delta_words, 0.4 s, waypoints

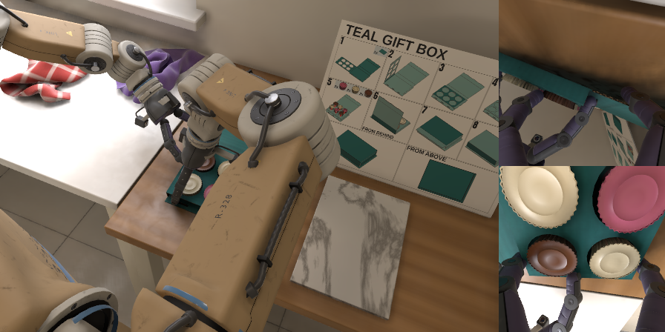R -77 681 557, -19 96 21, -38 12 -92, 124, tips 0 -71 146, 0 69 147. L -70 679 620, 65 59 -47, 36 31 88, 94, tips 0 55 146, 0 -55 147. Base. Camera 710, 5 76 65, 100 -6 0

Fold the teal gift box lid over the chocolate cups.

R down 3 open 2t500494499i500506499 L down 2 near 1 tipaway 1 open 2t500501500i500500500 B500500500
